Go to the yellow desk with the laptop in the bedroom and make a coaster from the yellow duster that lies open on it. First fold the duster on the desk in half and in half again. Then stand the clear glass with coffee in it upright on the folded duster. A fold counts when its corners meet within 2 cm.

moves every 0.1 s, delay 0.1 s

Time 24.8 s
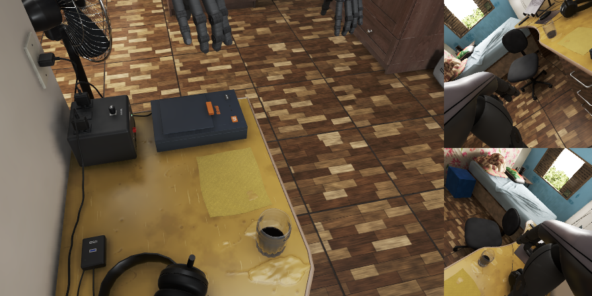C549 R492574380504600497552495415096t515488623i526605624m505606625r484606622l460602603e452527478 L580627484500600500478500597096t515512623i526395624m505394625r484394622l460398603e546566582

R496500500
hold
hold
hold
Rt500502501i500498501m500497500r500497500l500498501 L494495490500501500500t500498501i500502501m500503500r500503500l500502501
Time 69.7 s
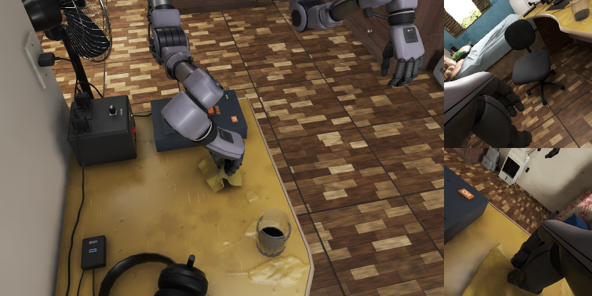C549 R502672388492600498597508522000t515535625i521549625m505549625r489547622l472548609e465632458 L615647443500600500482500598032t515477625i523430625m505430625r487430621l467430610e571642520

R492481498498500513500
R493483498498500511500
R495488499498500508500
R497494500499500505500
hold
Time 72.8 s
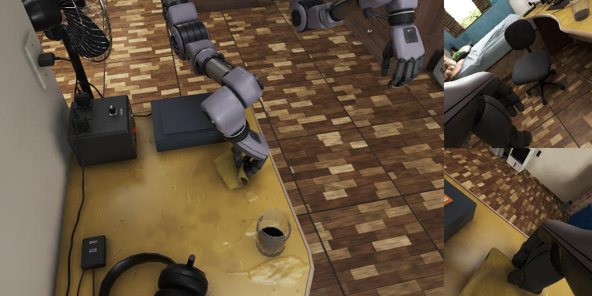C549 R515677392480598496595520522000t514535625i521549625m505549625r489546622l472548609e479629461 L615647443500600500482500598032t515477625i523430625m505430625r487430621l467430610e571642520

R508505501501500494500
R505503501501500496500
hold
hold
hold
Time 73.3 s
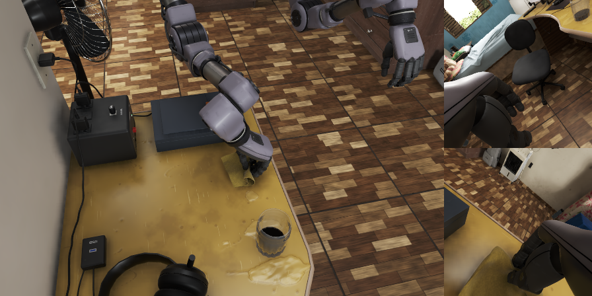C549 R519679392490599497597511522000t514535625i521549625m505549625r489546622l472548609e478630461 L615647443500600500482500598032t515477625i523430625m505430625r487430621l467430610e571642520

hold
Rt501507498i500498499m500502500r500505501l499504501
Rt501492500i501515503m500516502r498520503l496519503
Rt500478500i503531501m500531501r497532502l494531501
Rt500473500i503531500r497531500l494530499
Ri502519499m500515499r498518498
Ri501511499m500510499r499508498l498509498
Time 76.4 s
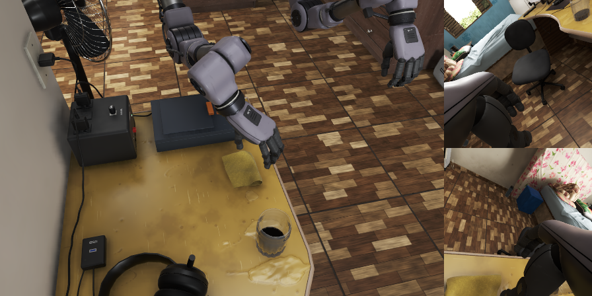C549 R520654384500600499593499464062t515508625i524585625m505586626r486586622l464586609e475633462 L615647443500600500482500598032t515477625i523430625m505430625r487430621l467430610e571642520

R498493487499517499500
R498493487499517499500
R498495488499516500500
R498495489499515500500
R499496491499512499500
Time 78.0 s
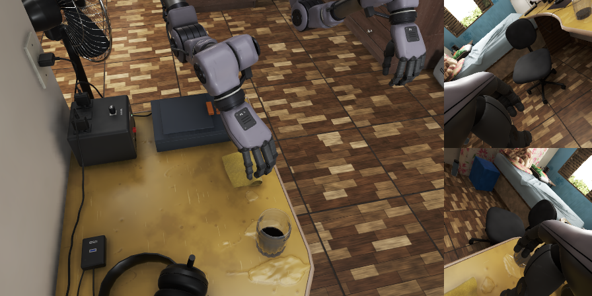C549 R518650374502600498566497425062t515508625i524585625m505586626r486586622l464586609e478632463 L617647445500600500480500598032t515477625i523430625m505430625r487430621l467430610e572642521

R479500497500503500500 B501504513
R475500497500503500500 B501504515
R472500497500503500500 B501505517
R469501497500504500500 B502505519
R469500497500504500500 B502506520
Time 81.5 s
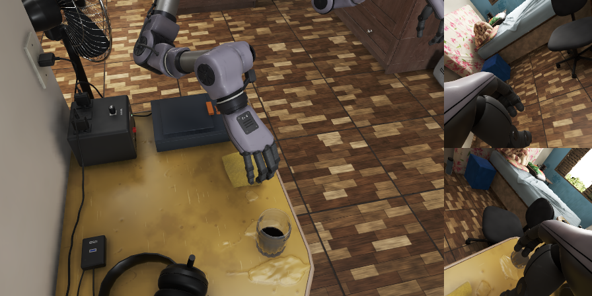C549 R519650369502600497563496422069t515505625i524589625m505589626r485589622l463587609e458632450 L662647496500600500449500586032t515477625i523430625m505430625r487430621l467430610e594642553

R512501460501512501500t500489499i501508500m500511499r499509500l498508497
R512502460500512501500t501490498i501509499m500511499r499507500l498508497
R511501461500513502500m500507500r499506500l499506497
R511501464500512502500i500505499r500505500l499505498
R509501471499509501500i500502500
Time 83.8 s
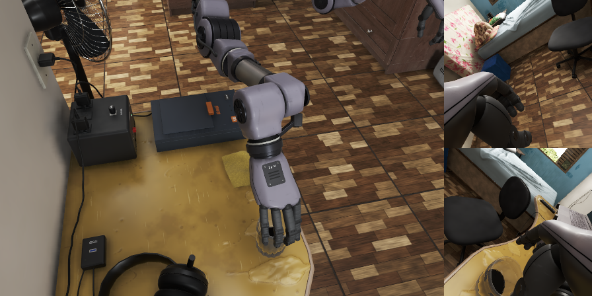C549 R528651339500600500534500406096t515488623i526604625m505606626r484606622l460602603e498614439 L662647496500600500449500586032t515477625i523430625m505430625r487430621l467430610e595642553

R499520502
R500518501
R501518500
R500517500
R500516500
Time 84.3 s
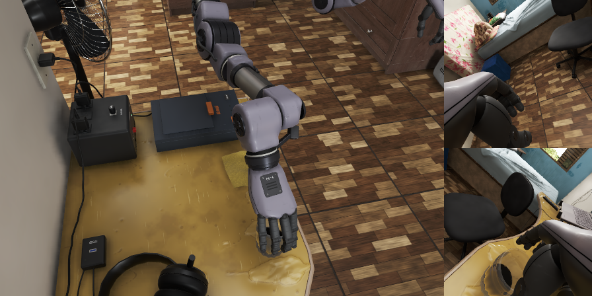C549 R528660339500600500534500406096t515488623i526604625m505606626r484606622l460602603e498617440 L662647496500600500449500586032t515477625i523430625m505430625r487430621l467430610e595642553

R500513500
R500507500
hold
hold
hold
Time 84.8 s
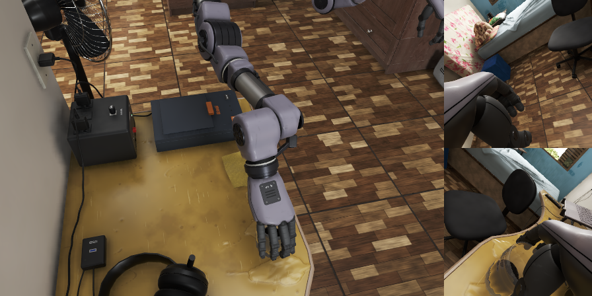C549 R528666339500600500534500406096t515488623i526604625m505606626r484606622l460602603e499617440 L662647496500600500449500586032t515477625i523430625m505430625r487430621l467430610e595642553

Rt500508502i500497501m500497500r500498500l500498501
Rt500511502i499495501m500495500r500495500l501497502
Ri500495500
Rt499506501i500498500m500496500r500495500
Rt499504500i501506498m500496500r500495500l501497501
Rm500495500r500495500l501497502
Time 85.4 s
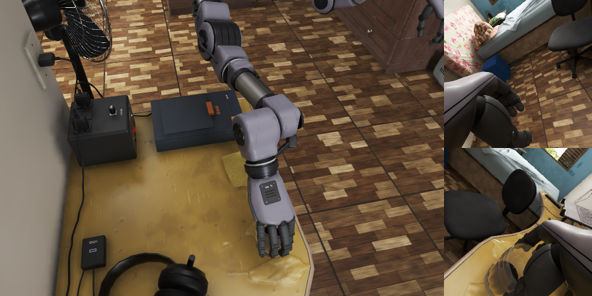C549 R528666339500600500534500406084t515499625i525595627m505601625r484600622l461599605e499617440 L662647496500600500449500586032t515477625i523430625m505430625r487430621l467430610e595642553

Rm500495500r500495500
Rt500503500m500495500r500495500l500500501
Rt500503500m500495500r500495500
Rt500503500m500495500r500495500l501498501
Rt500503500m500495500r500495500l501495502
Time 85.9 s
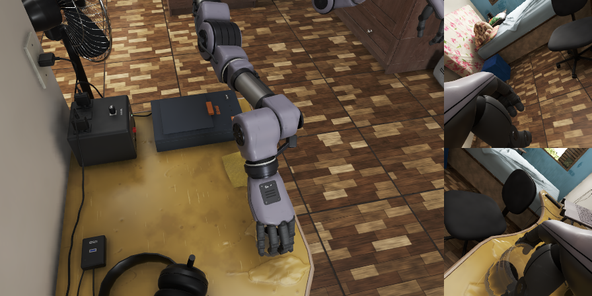C549 R528666339500600500534500406077t515504625i525599626m505593625r485592622l462596606e499617440 L662647496500600500449500586032t515477625i523430625m505430625r487430621l467430610e595642553

Rt500503500m500495500r500495500l501495502
Rt500503500m500495500r500495500
Rt500503500m500501500r500495500l501498501
Rt500501500i500504499m500499500r500505500
Rt500509500i500499501m500497500
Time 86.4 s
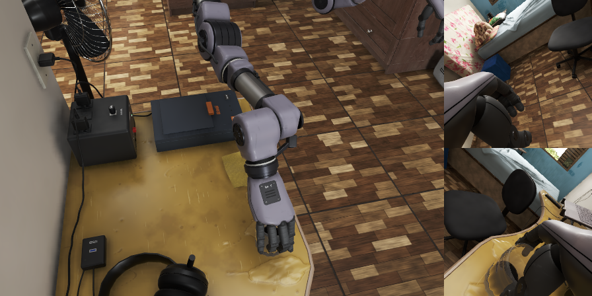C549 R528666339500600500534500406073t515506625i525599626m505590626r486584622l463590609e499617440 L662647496500600500449500586032t515477625i523430625m505430625r487430621l467430610e595642553

Rt501518499i500494501m500494499l500501500
Rt501521498i499491502m500493499
Rt501520498i500493502m500490499
Ri500493501m500485499r500497500l500498501
hold
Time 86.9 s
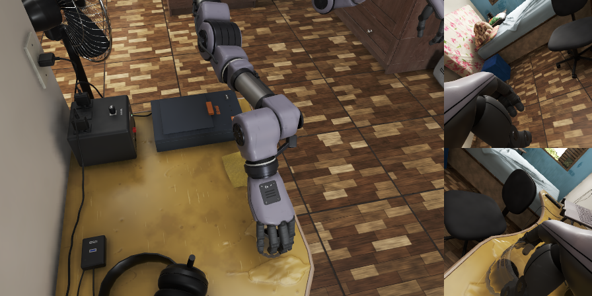C549 R528666339500600500534500406067t515512625i525596627m505592625r485591622l463590609e499617440 L662647496500600500449500586032t515477625i523430625m505430625r487430621l467430610e595642553

Rm500487499
Rt501522497i500497500m500490499
R500498500
R500488500i500499499
R499478501
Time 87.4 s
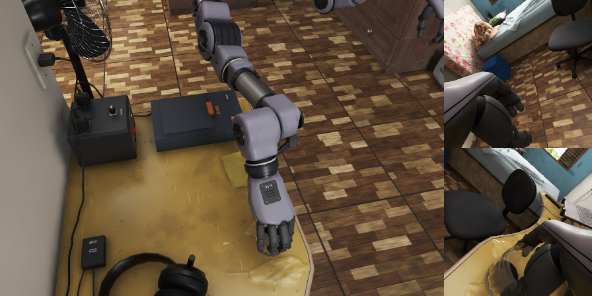C549 R528665339500600500534500406066t514508625i524591628m505588626r486588622l463588609e499617440 L662647496500600500449500586032t515477625i523430625m505430625r487430621l467430610e595642553

R498473506
R496477513
R494486523
R492496530
R491499534
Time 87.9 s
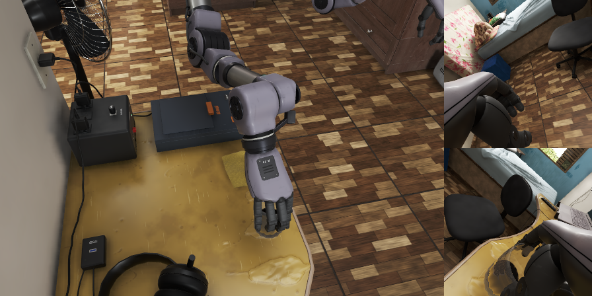C549 R526654347500600499534499406066t514509625i524592628m505588626r486588622l463588609e492624443 L662647495500600500449500586032t515477625i523430625m505430625r487430621l467430610e595642553

R491500535
R491500533
R491500533
R491500533
R491500532
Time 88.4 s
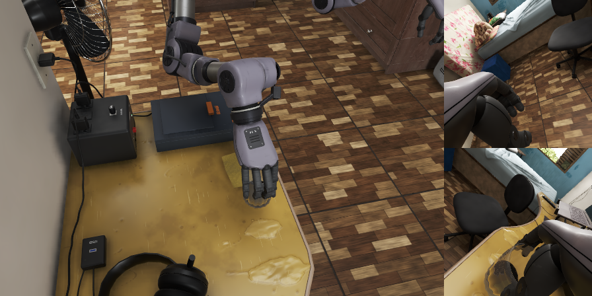C549 R521654365500600499534499406066t514509625i524592628m505588626r486588622l463588609e474637451 L662647496500600500449500586032t515477625i523430625m505430625r487430621l467430610e595642553

R491500533
R491499533
R491500533
R491501532
R491503530
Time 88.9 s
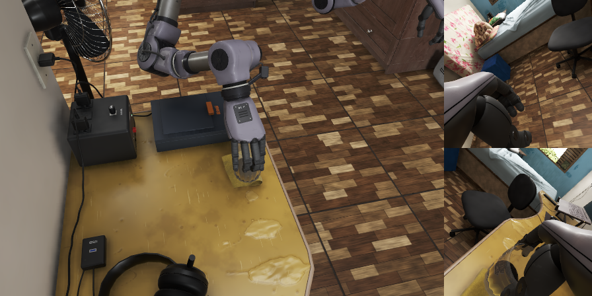C549 R516655383500600499534499406066t514509625i524592628m505588626r486588622l463588609e455640458 L662647496500600500449500586032t515477625i523430625m505430625r487430621l467430610e595642553

R493507524t503523498
R497512513
R499514504
R500508500
R500502500
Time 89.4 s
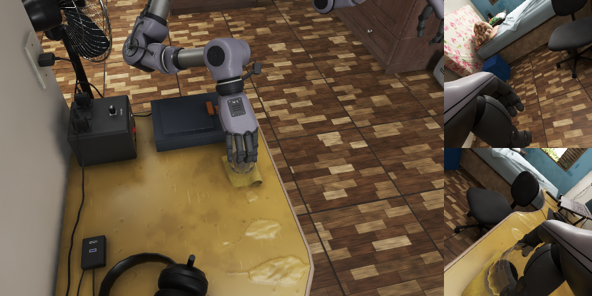C549 R514660392500600500534500406066t515509625i524592628m505588626r486588622l463588609e444640463 L662647496500600500449500586032t515477625i523430625m505430625r487430621l467430610e595642553

hold
hold
R501504500
R501508500
R500508500
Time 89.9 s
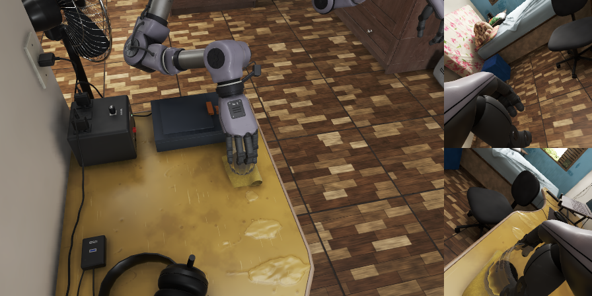C549 R514661392500600500534500406066t515509625i524592628m505588626r486588622l463588609e445640464 L662647496500600500449500586032t515477625i523430625m505430625r487430621l467430610e595642553

R500506500
R500505499t501523497i501499499
R500505500
R500503500
hold
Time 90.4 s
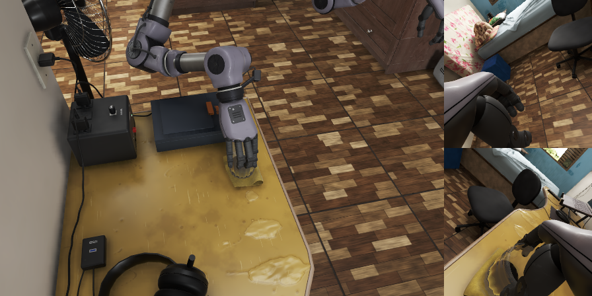C549 R514664392500600500534500406066t515509625i525592628m505588626r486588622l463588609e446642465 L662647496500600500449500586032t515477625i523430625m505430625r487430621l467430610e595642553

hold
R500501500t500517498i501501499m500493499
Rt500506500i501500500m500498500
Rt500499500m500501500
Ri500501500r500501500l500501500
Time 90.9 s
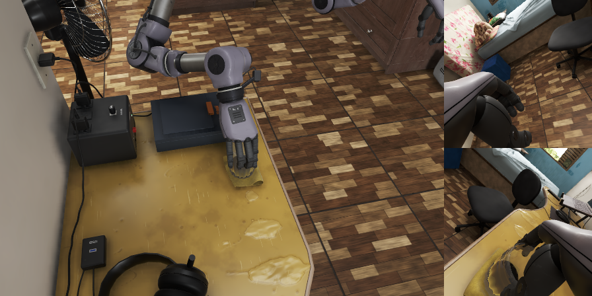C549 R514665392500600500534500406068t515508625i525592628m505589626r486588622l463588609e446643466 L662647496500600500449500586032t515477625i523430625m505430625r487430621l467430610e594642553

Rm500501500r500502500l500502500
Rt501500500m500501500
Rt500498500i500501500m500503500r500504500l499503499
Rt500491500i500505499m500508500r499509500l498507497
Rt500485500i501509498m500511500r499510500l498509496
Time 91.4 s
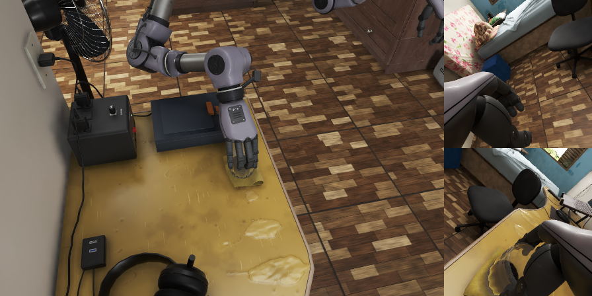C549 R514665392500600500534500406072t515505625i525594628m505592626r485592622l463591608e446643466 L662647496500600500449500586032t515477625i523430625m505430625r487430621l467430610e594642553

Ri501509497r499509500
Rt500494499i501507498
Rr500502500l499504498
Ri500505499
hold
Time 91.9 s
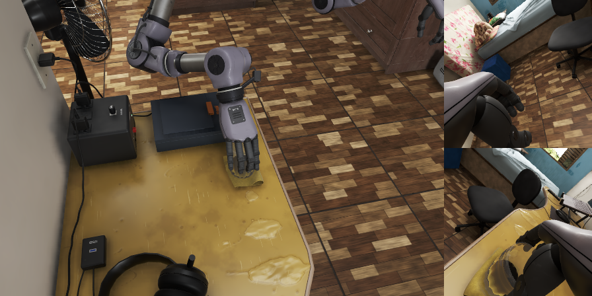C549 R514665392500600500534500406096t515492624i526604625m505602626r484602622l461597606e446643466 L662647496500600500449500586032t515477625i523430625m505430625r487430621l467430610e595642553

hold
hold
hold
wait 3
R500499500
R500491500i500501500
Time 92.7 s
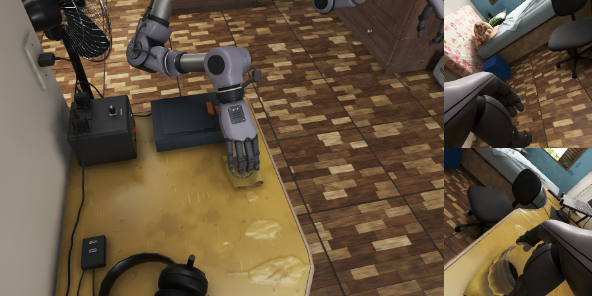C549 R514665392500600500534500406096t515492624i526604625m505602626r484602622l461597606e446643466 L662647496500600500449500586032t515477625i523430625m505430625r487430621l467430610e595642553

R500481500i500501500
R500475500i500499500
R500474500i500498501
R500472500
R500470500
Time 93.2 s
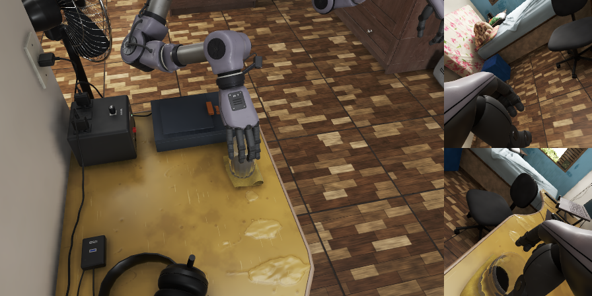C549 R514653392500600500534500406095t515492624i525601626m505602626r484602622l461597606e444638461 L662647496500600500449500586032t515477625i523430625m505430625r487430621l467430610e595642553

R500467500
R500467499
R500473500
R500481500
R500491500
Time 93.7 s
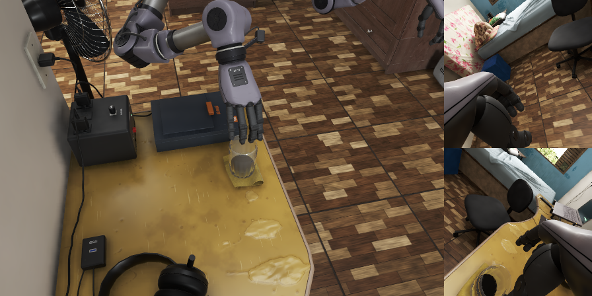C549 R514637392500600500534500406095t515492624i526602626m505602626r484602622l461597606e443628453 L662647495500600500449500586032t515477625i523430625m505430625r487430621l467430610e595642553

R500497500
hold
hold
R500491500
R500481500
R500473500
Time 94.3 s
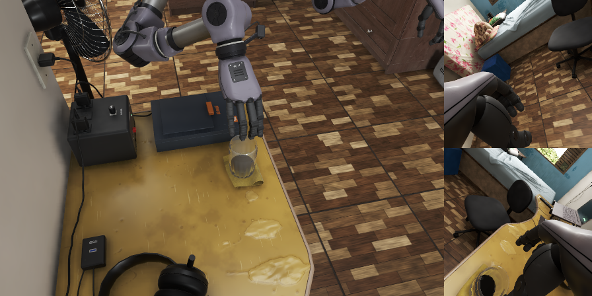C549 R514635392500600500534500406095t515492624i526602626m505602626r484602622l461597606e443626451 L662647496500600500449500586032t515477625i523430625m505430625r487430621l467430610e595642553

R500471500
R500476500
R500483500
R500492500
R500498500
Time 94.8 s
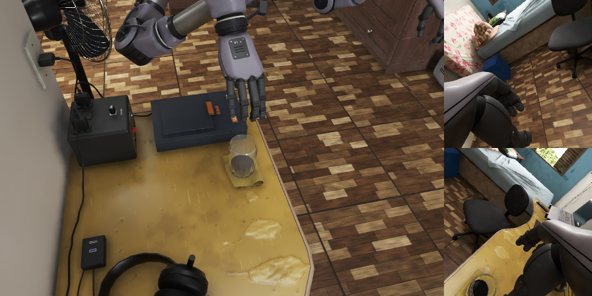C549 R514622392500600500534500406095t515492624i526602626m505602626r484602622l461597606e446622447 L662647496500600500449500586032t515477625i523430625m505430625r487430621l467430610e595642553

hold
hold
hold
hold
hold
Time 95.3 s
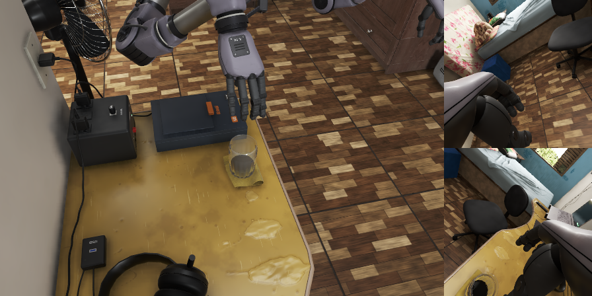C549 R514621392500600500534500406095t515492624i526602626m505602626r484602622l461597606e447622446 L662647496500600500449500586032t515477625i523430625m505430625r487430621l467430610e595642553

hold
hold
hold
hold
hold
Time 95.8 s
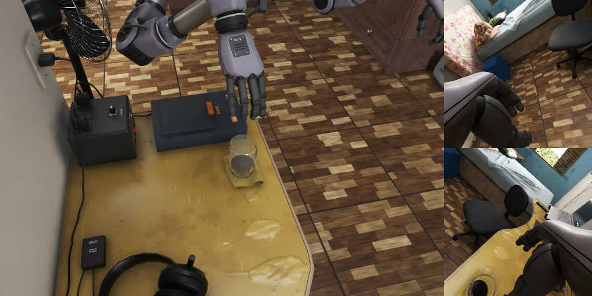C549 R514621392500600500534500406095t515492624i526602626m505602626r484602622l461597606e447622446 L662647496500600500449500586032t515477625i523430625m505430625r487430621l467430610e595642553

done
